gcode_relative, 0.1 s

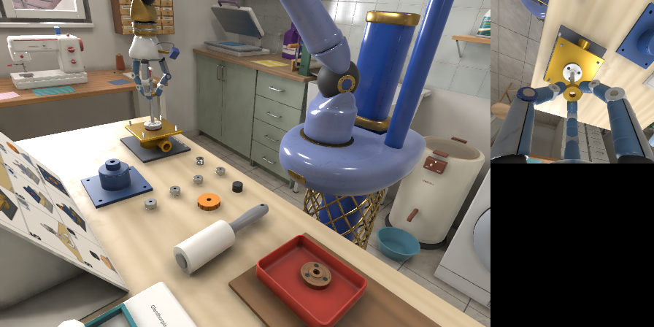R 448 -346 169, 0 0 -100, 99 -11 0, 25, tips 0 -20 146, 18 10 147, -18 10 146. Base. Camera 801 448 410, -60 -64 -48, -75 65 6

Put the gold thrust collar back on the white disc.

G91 G1 X0.2 Y-0.1 Z-2.0 A0.0 B0.0 C0.0 S9.5
